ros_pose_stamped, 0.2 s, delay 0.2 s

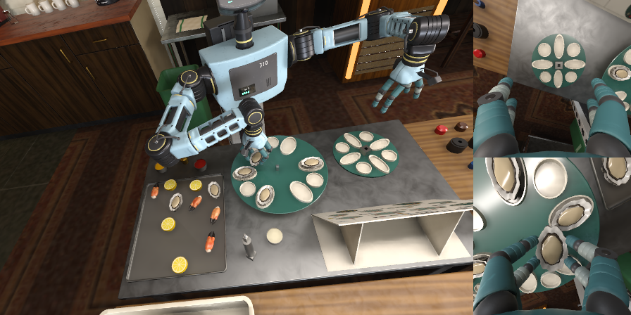R 329 -113 130, 0 -1 -100, -75 -66 1, 37, tips 19 -27 130, 19 27 131, -19 26 131, -19 -27 131. L 451 355 272, 0 0 -100, 0 -100 0, 112, tips 19 66 131, 19 -66 131, -19 -66 131, -19 66 131. Base. Camera 864 -310 824, -63 14 -77, 39 91 -15
right_pose: {position: {x: 0.3287, y: -0.1129, z: 0.1297}, orientation: {x: 0.911, y: -0.413, z: 0.001, w: 0.004}}
right_gripper: {position: 0.0375}
right_thumb: {thumb_x: 0.0189, thumb_y: -0.0268, thumb_z: 0.1303}
right_index: {index_x: 0.0186, index_y: 0.0269, index_z: 0.1307}
right_middle: {middle_x: -0.0186, middle_y: 0.0264, middle_z: 0.1306}
right_ring: {ring_x: -0.0186, ring_y: -0.0269, ring_z: 0.1305}
left_pose: {position: {x: 0.4511, y: 0.3552, z: 0.2721}, orientation: {x: -1.000, y: 0.000, z: 0.001, w: 0.001}}
left_gripper: {position: 0.1117}
left_thumb: {thumb_x: 0.0186, thumb_y: 0.0661, thumb_z: 0.1310}
left_index: {index_x: 0.0186, index_y: -0.0661, index_z: 0.1310}
left_middle: {middle_x: -0.0186, middle_y: -0.0661, middle_z: 0.1310}
left_ring: {ring_x: -0.0186, ring_y: 0.0661, ring_z: 0.1310}
base: {forward: 0.0000, left: 0.0000, turn_left: 0.000}

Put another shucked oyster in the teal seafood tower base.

right_pose: {position: {x: 0.3071, y: -0.0150, z: 0.1306}, orientation: {x: 0.911, y: -0.413, z: -0.001, w: 0.000}}
right_gripper: {position: 0.0228}
right_thumb: {thumb_x: 0.0188, thumb_y: -0.0171, thumb_z: 0.1283}
right_index: {index_x: 0.0186, index_y: 0.0117, index_z: 0.1262}
right_middle: {middle_x: -0.0186, middle_y: 0.0112, middle_z: 0.1262}
right_ring: {ring_x: -0.0186, ring_y: -0.0110, ring_z: 0.1265}
left_pose: {position: {x: 0.4511, y: 0.3556, z: 0.2720}, orientation: {x: -1.000, y: 0.000, z: 0.001, w: 0.000}}
